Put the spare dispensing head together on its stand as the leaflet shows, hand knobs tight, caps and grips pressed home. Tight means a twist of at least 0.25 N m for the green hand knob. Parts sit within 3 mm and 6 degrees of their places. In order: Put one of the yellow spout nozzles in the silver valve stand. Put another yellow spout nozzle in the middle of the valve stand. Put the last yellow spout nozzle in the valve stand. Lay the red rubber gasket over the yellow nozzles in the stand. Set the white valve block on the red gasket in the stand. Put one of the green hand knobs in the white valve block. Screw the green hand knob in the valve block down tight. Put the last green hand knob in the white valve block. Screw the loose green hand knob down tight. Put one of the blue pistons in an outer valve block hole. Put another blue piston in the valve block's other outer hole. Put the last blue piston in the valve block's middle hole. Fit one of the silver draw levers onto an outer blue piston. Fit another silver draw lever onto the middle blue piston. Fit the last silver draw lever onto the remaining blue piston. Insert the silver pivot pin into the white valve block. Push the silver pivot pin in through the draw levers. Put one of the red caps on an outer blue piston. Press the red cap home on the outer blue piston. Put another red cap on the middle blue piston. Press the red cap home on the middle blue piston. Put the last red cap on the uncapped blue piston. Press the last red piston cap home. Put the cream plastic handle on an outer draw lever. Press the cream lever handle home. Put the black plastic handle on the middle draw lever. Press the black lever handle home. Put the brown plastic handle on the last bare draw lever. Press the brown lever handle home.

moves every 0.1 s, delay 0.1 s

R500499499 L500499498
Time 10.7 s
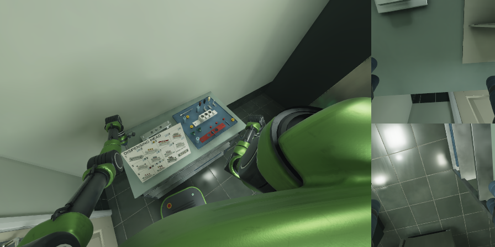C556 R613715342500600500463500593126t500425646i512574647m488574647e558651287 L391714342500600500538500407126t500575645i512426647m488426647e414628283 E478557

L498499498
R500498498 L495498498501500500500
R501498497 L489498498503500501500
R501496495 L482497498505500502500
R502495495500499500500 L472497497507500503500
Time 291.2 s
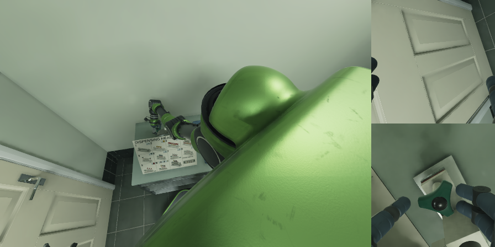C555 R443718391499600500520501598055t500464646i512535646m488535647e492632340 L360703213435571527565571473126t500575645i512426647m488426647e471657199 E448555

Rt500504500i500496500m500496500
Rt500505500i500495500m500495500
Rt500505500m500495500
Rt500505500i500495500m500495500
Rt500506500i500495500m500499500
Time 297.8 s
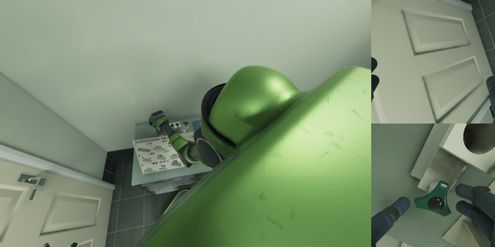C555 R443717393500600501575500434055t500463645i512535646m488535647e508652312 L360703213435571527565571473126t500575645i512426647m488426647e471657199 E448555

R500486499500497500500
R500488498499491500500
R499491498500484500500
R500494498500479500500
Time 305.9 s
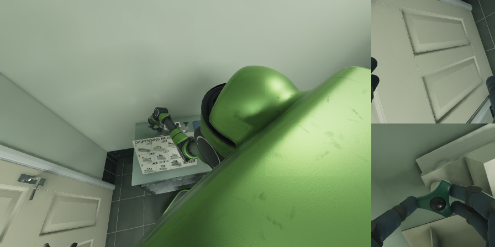C555 R442719392500600500599500484037t500474645i512526646m488529647e507650317 L360702212435571527565571473126t500575645i512426647m488426647e471656199 E448555

R501498499500525500500
R502498499500526500500
R502498499500526500500
R502498499500525499500
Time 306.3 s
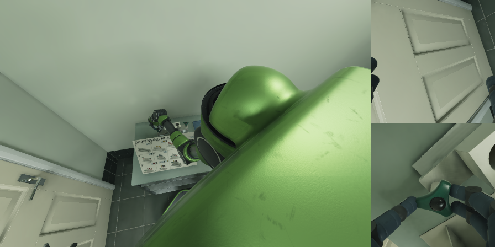C555 R442719392499600500590500456037t500473645i512526646m488528647e508651314 L360703212435571527565571473126t500575645i512426647m488426647e471656199 E448555

R502498499501524499500
R502498499501520499500
R501498499501514500500
R501498498500508500500
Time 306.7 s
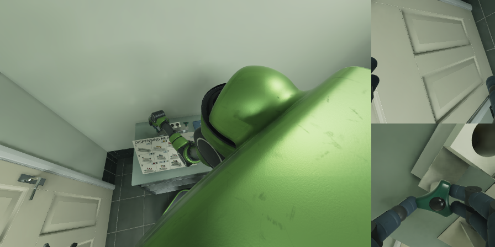C555 R443719393500600500577500436037t500473645i512526646m488528647e508652312 L360703212435571527565571473126t500575645i512426647m488426647e471656199 E448555

hold
hold
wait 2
Rt500508498i500495499m500494499
Rt500500499i500499500m500499500
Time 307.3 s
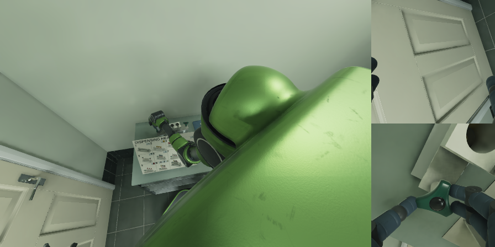C555 R442719393500600500575500434038t500472645i512527647m488529647e508652312 L360702212435571527565571473126t500575645i512426647m488426647e471657199 E448555

Rt500498500i500502500m500501500
Rt500498500i500503500m500503500
Rt500497500i500504500m500504500
Rt500493500i500507500m500507500
Rt500492500m500505500
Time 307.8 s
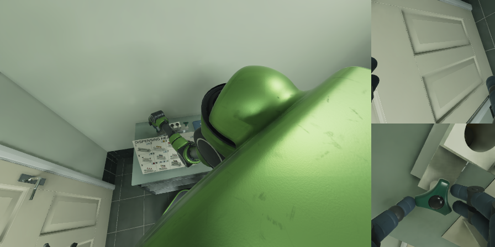C555 R442718393500600500575500434046t500468645i512530647m488533647e507652313 L360703213435571527565571473126t500575645i512426647m488426647e471657199 E448555

Rt500495500i500505500
hold
hold
R501497500
R502493499
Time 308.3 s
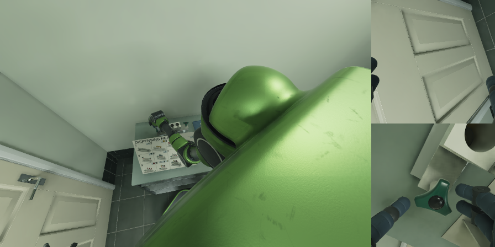C555 R442718393500600500575500434055t500463645i512535647m488536647e507652313 L360703213435571527565571473126t500575645i512426647m488426647e471657199 E448555

R502489499
R501487499
R500486500500497500500
R500488500500491500500
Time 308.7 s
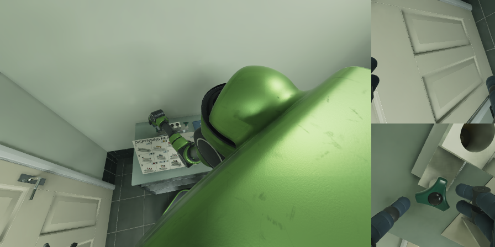C555 R443715393500600500576500435055t500463645i512535647m488536647e508652312 L360703213435571527565571473126t500575645i512426647m488426647e471657199 E448555

R500490500500484500500
R500494498500479500500
R500497498500477500500
R500499498500476500500
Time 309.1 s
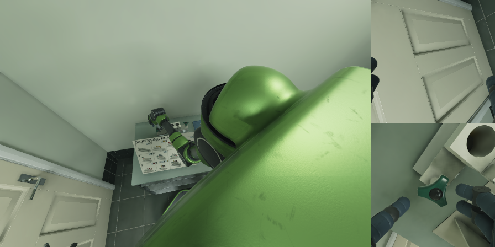C555 R442713393500600500587500451055t500463645i512535647m488536647e508651314 L360703213435571527565571473126t500575645i512426647m488426647e471657199 E448555

R500499498500476500500
R500499498500476501500
R500499498500476501500
R501500498500476500500
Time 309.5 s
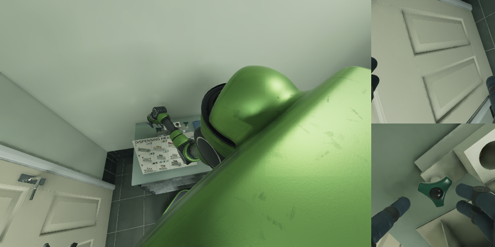C555 R442713392500600500597500476055t500463645i512535647m488536647e507651316 L360703213435571527565571473126t500575645i512426647m488426647e471657199 E448555

R501500498500476500500
R501499499500476500500
R501499499499476500500
R501499499499476500500
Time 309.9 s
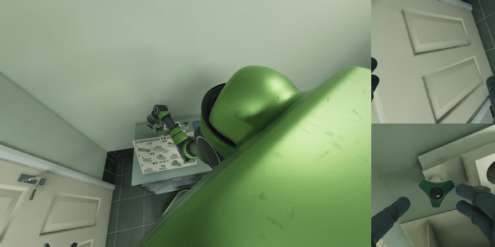C555 R442713392500600501600500503055t500463645i512535647m488536647e506649319 L360703213435571527565571473126t500575645i512426647m488426647e471657199 E448555

R501499498499476500500
R500498498500476501500
R500499498500476500500
R501499499500476500500
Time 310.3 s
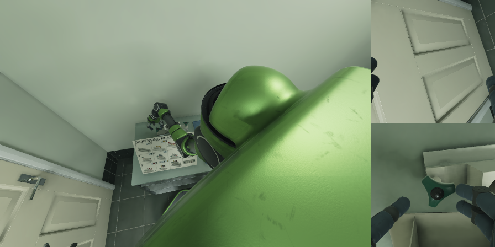C555 R442713391500600500595500530055t500463645i512535647m488536647e504647323 L360703213435571527565571473126t500575645i512426647m488426647e471657199 E448555

R501499499500476500500
R502499498500476500500
R502499498500476500500
R502499498500476500500
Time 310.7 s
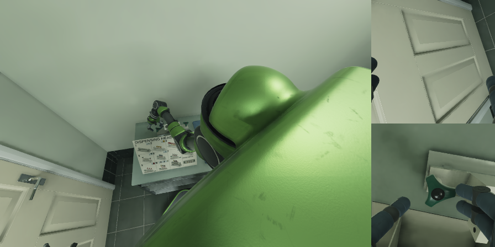C555 R443713391500600501583500555055t500463645i512535647m488536647e502644327 L360703213435571527565571473126t500575645i512426647m488426647e471657199 E448555

R501499498499476500500
R501499498499476500500
R501499499500476500500
R501499499500476500500
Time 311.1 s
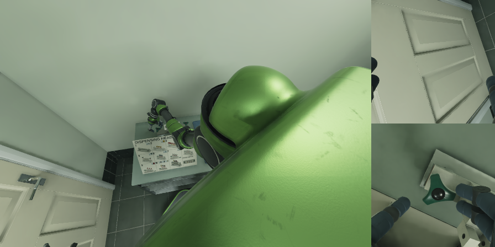C555 R443713391500600500565500576055t500463645i512535647m488536647e499641332 L360703213435571527565571473126t500575645i512426647m488426647e471657199 E448555

R501499499500476500500
R501499498500476500500
R502500498500476500500
R502501498500476500500
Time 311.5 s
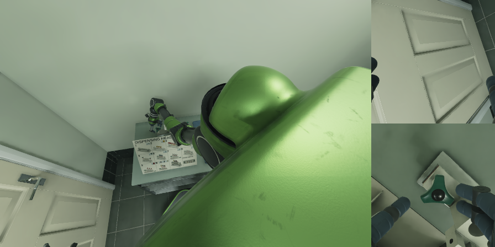C555 R443713391499600500542500591055t500463645i512535647m488536647e496638335 L360703213435571527565571473126t500575645i512426647m488426647e471657199 E448555

R502503499500478500500
R502506499500482499500
R502508499500488499500
R502509499
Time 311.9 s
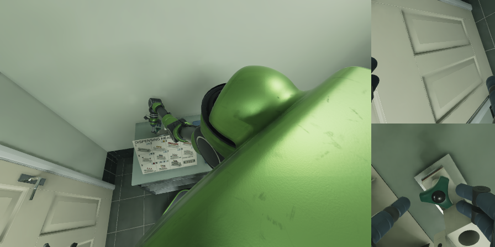C555 R443715391500600500522500598055t500463645i512535647m488536647e493634338 L360703213435571527565571473126t500575645i512426647m488426647e471657199 E448555

R501509499
R501509499
R501508498
R501504499
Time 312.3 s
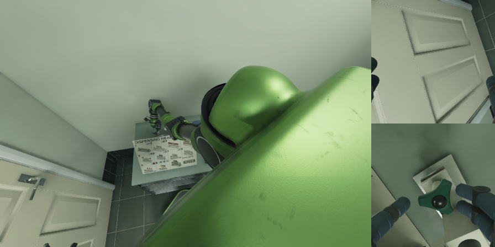C555 R444718390500600500520500598055t500463645i512535647m488536647e492632340 L360702213435571527565571473126t500575645i512426647m488426647e471657199 E448555

R501501499
hold
Rt500505500i500495500m500494499
hold
Rt500505500i500495500
